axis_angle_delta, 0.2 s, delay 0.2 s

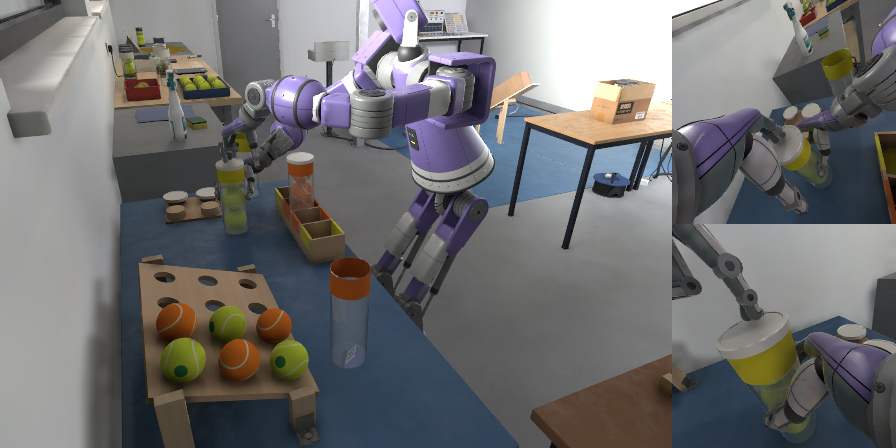R 599 -70 110, 39 65 -65, 86 -51 -1, 72, tips 15 3 124, 24 90 125, 7 90 126, -10 43 56. L 574 -27 230, 1 -1 -100, -57 82 -2, 92, tips 15 7 124, 24 -100 125, 6 -100 128, -10 -40 66. Base. Camera 815 1191 668, -35 -81 -46, -92 39 0

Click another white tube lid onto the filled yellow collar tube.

right position: 0.0 0.0 0.1; rotation: 0.87 -0.40 -0.27 0.1; gripper: 9.4; thumb: 0.0 -1.2 0.0; index: 0.0 1.1 0.1; middle: 0.0 1.1 0.0; ring: 0.0 -0.3 0.6
left position: 2.6 -3.9 -0.6; rotation: 0.79 0.61 0.04 1.0; gripper: 9.2; thumb: 0.0 0.0 0.0; index: 0.0 0.0 0.0; middle: 0.1 0.0 -0.2; ring: 0.0 0.0 0.0
base: 0.0 0.0 0.0
